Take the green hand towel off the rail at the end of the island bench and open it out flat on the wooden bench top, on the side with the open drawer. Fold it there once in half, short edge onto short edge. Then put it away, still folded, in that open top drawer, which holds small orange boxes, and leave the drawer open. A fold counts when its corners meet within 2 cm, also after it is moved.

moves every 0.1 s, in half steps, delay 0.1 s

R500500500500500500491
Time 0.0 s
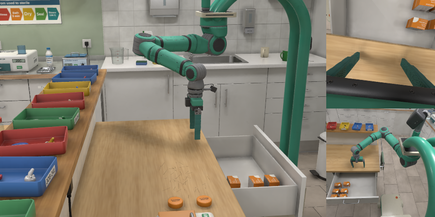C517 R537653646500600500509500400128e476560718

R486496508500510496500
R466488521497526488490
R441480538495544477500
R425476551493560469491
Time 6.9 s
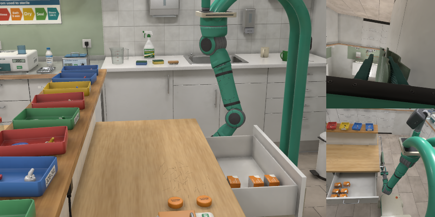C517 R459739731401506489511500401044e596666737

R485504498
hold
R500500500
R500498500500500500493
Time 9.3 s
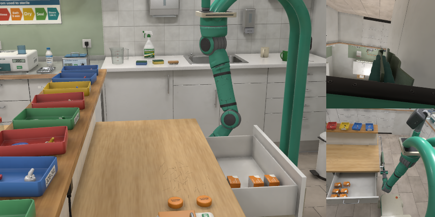C517 R456740731401505489511502401004e594667737

R494478532542498495500
R488462552567496494500
R484444566587494496500
R483426567596494500500e535490500
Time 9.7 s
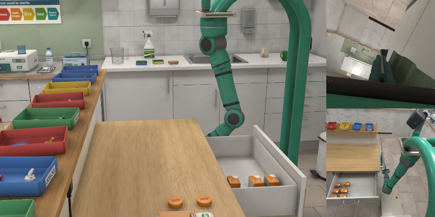C517 R453732741401513490515544412004e601666739

R482408558600494506500
R482390547599494516500
R480378536599490524500
R480372529598488526500e506494491
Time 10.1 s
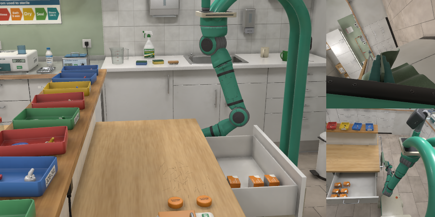C517 R449710751401509493511593465004e606664739

R483370518598488526500e507498500
R486372504599488524500e510500513
R488372491600488521500e513504525
R488374481599488519500e511506529
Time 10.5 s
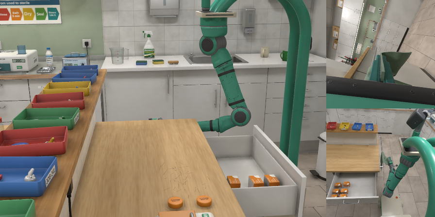C517 R446683752401499486494593537004e609664742

R490374476599488519500e502506522
R492374472596486519500e491508515
R491370463590482520500e480512517
R493366450578476520500
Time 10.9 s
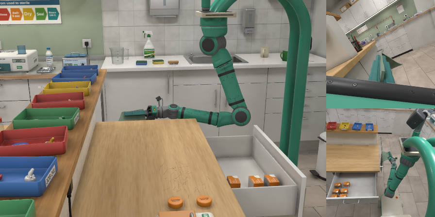C517 R444655746403499475477545586004e608665745

R498362440565468521500
R503356432550462521500
R503356437536458516500
R505366455520460509500
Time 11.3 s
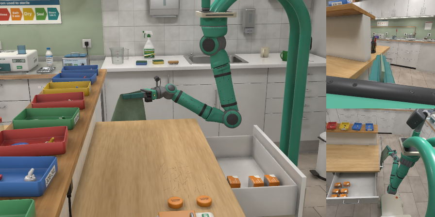C517 R444626733413500451451506587004e591673757

R509374469510460505500
R510380478505462504500
R509384485501462502500
R512388488500464500500
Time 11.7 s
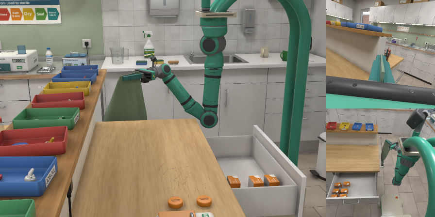C517 R446600728429500430430500571004e558675775

R514384484500464500500
R519378477498462501500
R525374468498462501500
R541370449498462501500
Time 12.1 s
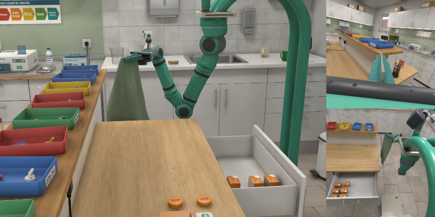C517 R451575724449501414414500551004e523663794

R557364428498460501500
R564364414498462501500
R568368409498462501500
R576378406498464501500
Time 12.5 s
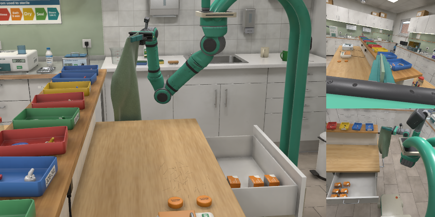C517 R464546707475501403403500525004e492639800

R582394405497466499500
R599428397497470499500
R613460390496474500500
R623482387497478502500
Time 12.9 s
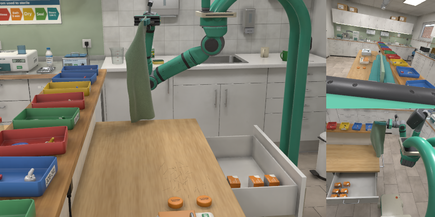C517 R485530685496501400400501504004e476620788

R626490385498480501500e475472398
R630492383500478500500
R630492383500478500500
R627492386498480501500
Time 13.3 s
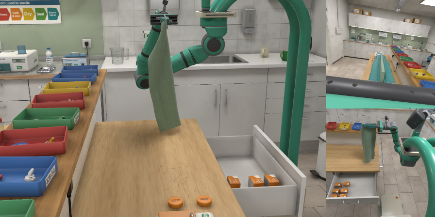C517 R512528661512501401401500488004e472612765

R628494391497480499500
R627496405499482498500
R626500422500484500500e523480385
R624506445498488501500
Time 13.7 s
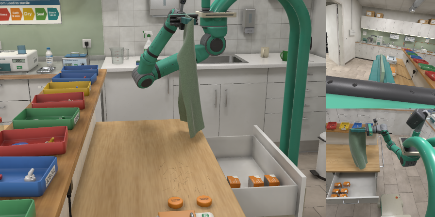C517 R540528641524500403403500476004e474606740

R622510462500490500500
R620510473500492500500
R607508476500494500500
R579506484499494498500
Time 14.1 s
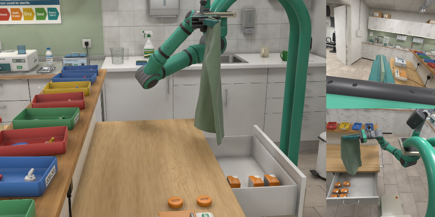C517 R565530634530500404404500470004e482602720

R550504490
R521502496
hold
hold
